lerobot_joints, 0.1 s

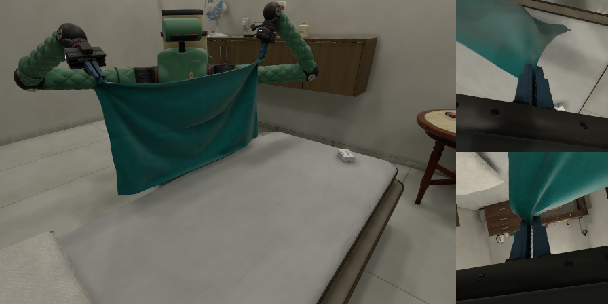R joints 100 57 -75 112 87 -54 20, 799 -177 487, 63 56 -53, -66 75 0, 5. L joints 109 100 -49 139 137 -108 98, 284 429 486, 22 -24 -95, -65 69 -33, 3. Torso joints 172. Camera 1639 200 614, -90 3 -44, 4 100 -2
{"right_j1.pos": 100.3, "right_j2.pos": 56.8, "right_j3.pos": -74.9, "right_j4.pos": 112.3, "right_j5.pos": 86.5, "right_j6.pos": -54.2, "right_j7.pos": 20.2, "right_grip.pos": 4, "left_j1.pos": 109.0, "left_j2.pos": 99.9, "left_j3.pos": -49.2, "left_j4.pos": 139.2, "left_j5.pos": 137.2, "left_j6.pos": -108.2, "left_j7.pos": 97.6, "left_grip.pos": 3, "t1.pos": 172.4}

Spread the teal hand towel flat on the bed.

{"right_j1.pos": 99.2, "right_j2.pos": 56.0, "right_j3.pos": -75.8, "right_j4.pos": 112.1, "right_j5.pos": 84.6, "right_j6.pos": -53.4, "right_j7.pos": 21.0, "right_grip.pos": 0, "left_j1.pos": 108.3, "left_j2.pos": 103.1, "left_j3.pos": -51.8, "left_j4.pos": 140.2, "left_j5.pos": 134.9, "left_j6.pos": -105.8, "left_j7.pos": 92.5, "left_grip.pos": 1, "t1.pos": 170.2}
